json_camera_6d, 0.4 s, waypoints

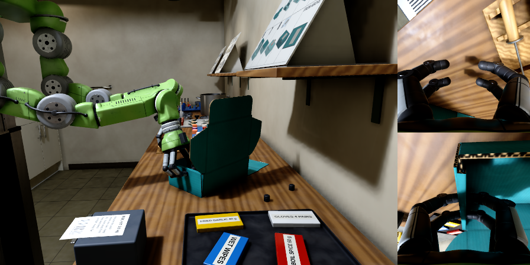R -40 140 833, 29 95 -7, 71 -17 68, 5, tips 18 -11 129, 18 10 130, -18 10 130, -18 -11 130. L -126 64 1177, -4 99 15, 48 -11 87, 47, tips 18 32 131, 18 -32 131, -18 -32 131, -18 32 131. Base. Camera 361, -3 -98 -21
{"right": {"position": [-0.040, 0.140, 0.833], "rotation": [-0.637, 0.250, 0.729, 0.713, -0.168, 0.681], "gripper": 0.005, "thumb": [0.018, -0.011, 0.129], "index": [0.018, 0.010, 0.130], "middle": [-0.018, 0.010, 0.130], "ring": [-0.018, -0.011, 0.130]}, "left": {"position": [-0.126, 0.064, 1.177], "rotation": [-0.878, -0.109, 0.467, 0.477, -0.109, 0.872], "gripper": 0.047, "thumb": [0.018, 0.032, 0.131], "index": [0.018, -0.032, 0.131], "middle": [-0.018, -0.032, 0.131], "ring": [-0.018, 0.032, 0.131]}, "base": [0.000, 0.000, 0.000]}

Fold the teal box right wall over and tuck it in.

{"right": {"position": [-0.043, 0.140, 0.832], "rotation": [-0.675, 0.260, 0.690, 0.670, -0.176, 0.722], "gripper": 0.000, "thumb": [0.018, 0.001, 0.121], "index": [0.018, -0.012, 0.115], "middle": [-0.018, -0.011, 0.115], "ring": [-0.018, 0.012, 0.115]}, "left": {"position": [-0.126, 0.064, 1.177], "rotation": [-0.878, -0.109, 0.467, 0.477, -0.109, 0.872], "gripper": 0.048, "thumb": [0.018, 0.031, 0.131], "index": [0.018, -0.032, 0.131], "middle": [-0.018, -0.032, 0.131], "ring": [-0.018, 0.032, 0.131]}, "base": [0.000, 0.000, 0.001]}
